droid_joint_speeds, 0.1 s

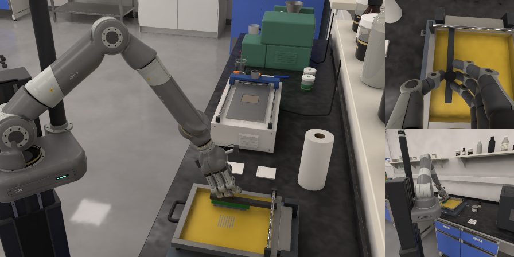R joints -86 47 -14 101 -44 10 161, 299 630 152, 35 36 -87, 71 -70 0, 18, tips 0 -21 175, 30 14 176, 0 20 178, -30 13 176. Torso joints 931. Camera 1235 -118 1083, -73 46 -50, 53 85 1

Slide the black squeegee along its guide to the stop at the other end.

[0.16, -0.12, -0.16, 0.32, 0.44, -0.38, -0.46, 0.98, 0.000, 0.000, 0.000, 0.000, 0.000, 0.000, 0.000, -0.009, -0.005, 0.000, 0.000, 0.000, -0.001]
